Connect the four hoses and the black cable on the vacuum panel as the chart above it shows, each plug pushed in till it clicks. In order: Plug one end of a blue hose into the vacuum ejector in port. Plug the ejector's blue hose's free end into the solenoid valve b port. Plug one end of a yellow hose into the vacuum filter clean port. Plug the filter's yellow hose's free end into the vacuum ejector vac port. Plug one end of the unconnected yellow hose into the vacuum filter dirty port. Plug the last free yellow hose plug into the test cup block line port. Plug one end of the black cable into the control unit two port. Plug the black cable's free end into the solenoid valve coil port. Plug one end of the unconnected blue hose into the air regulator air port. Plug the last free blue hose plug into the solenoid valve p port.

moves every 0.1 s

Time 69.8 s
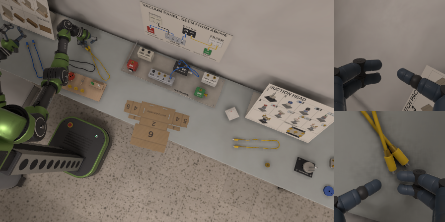C577 R367858446499600505401500483022t500479629i512519631m488519631e353785355 L292778429547448571545584531023t500520630i512481630m488481631e254823302

R503509499
R507504500
R512502501
R518501502
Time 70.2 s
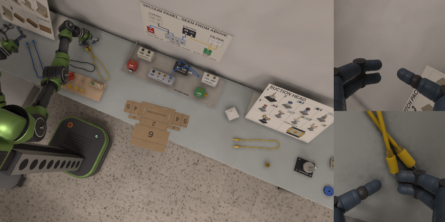C577 R369860447499600505401500484022t500479629i512519631m488519631e354782357 L292778429547448571545584531023t500520630i512481630m488481631e254823302

R521500502
R524499502
R524499501
R523499500
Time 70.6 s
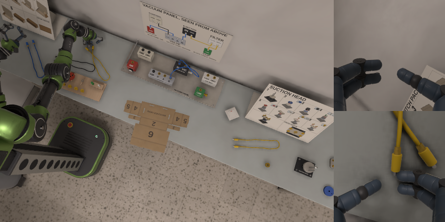C577 R376860448499600505401500484022t500479629i512519631m488519631e357779359 L292778429547448571545584531023t500520630i512481630m488481631e254823302

R520497500
R512494499
R504491497
R497490486500501500500
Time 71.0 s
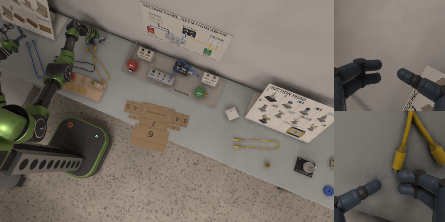C577 R380859448499600505401500484022t500479629i512519631m488519631e360779359 L292778429547448571545584531023t500520630i512481630m488481631e254823302

R494491474500502500500
R493493469500502500500
R495496475
hold
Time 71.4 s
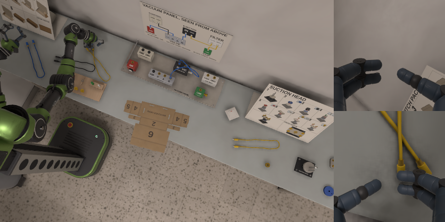C577 R378857440499600505401500486022t500479629i512519631m488519631e359793349 L292778428547448571545584531023t500520630i512481630m488481631e254823302

hold
hold
hold
hold
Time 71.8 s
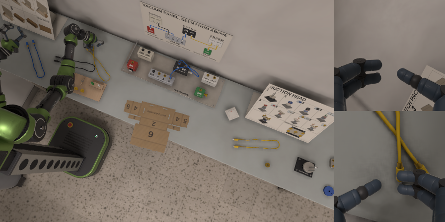C577 R378857440499600505401500486022t500479629i512519631m488519631e358794348 L292778429547448571545584531023t500520630i512481630m488481631e254823302

R493499492
R487499487500501500500
R488503487
R494506491
